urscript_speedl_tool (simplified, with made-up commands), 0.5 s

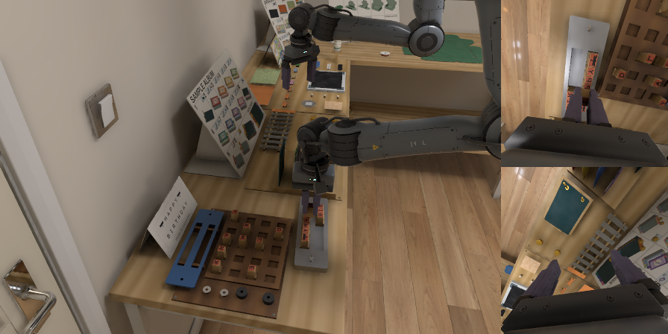R 150 525 1220, 0 100 0, -84 0 -55, 94. L 137 650 728, 0 100 0, -98 0 17, 15. Base. Camera 735, -1 58 81, 100 2 0

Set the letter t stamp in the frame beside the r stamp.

right: speedl(in_tool([0.000, 0.000, 0.000, 0.00, 0.00, 0.00]), a=5)
right: rq_move(0)
left: speedl(in_tool([-0.001, -0.052, 0.054, 0.00, 0.00, -0.01]), a=5)
left: rq_move(255)
set_base([0.000, 0.000, 0.000])
